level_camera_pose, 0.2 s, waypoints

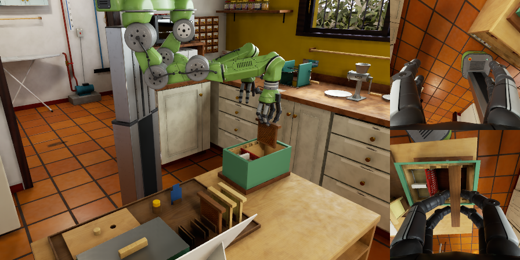R 314 463 1226, 0 100 0, 83 0 56, 15, tips 18 -15 147, 18 16 146, -18 16 146, -18 -15 146. L 289 469 1632, 0 100 0, -40 0 -92, 126, tips 18 74 147, 18 -74 147, -18 -74 147, -18 74 147. Base. Camera 725, -1 38 93, 100 1 0
R578616556500600500583500556015t500500500i500500500m500500500r500500500 L572617658500600500460500408126t500500500i500500500m500500500r500500500 B500500500

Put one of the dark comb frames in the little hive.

R578618556500600500583500556000t500510496i500485494m500486494r500513494
